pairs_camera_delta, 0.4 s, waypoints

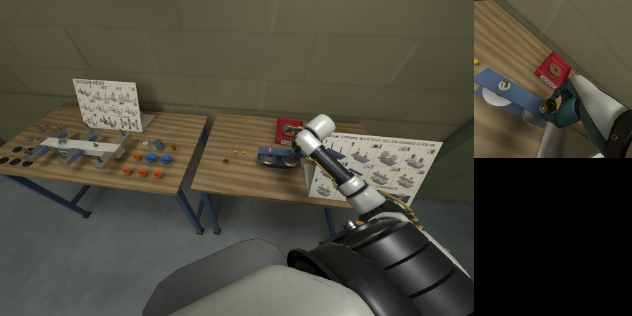R 272 -54 751, 0 64 77, 14 -76 63, 15, tips 15 26 124, 15 66 125, 7 45 62, -11 43 56, -22 42 51. Base. Head -22 50. Camera 692, 0 -64 -77

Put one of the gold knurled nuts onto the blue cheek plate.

position x=+0 y=+3 z=+5 grip=-15 thumb thumb_x=+0 thumb_y=+8 thumb_z=-1 index index_x=+1 index_y=-8 index_z=-2 middle middle_x=+0 middle_y=+0 middle_z=+0 ring ring_x=+0 ring_y=+0 ring_z=+0 little little_x=+0 little_y=+0 little_z=+0 | base forward=+0 left=+0 turn_left=+0.0
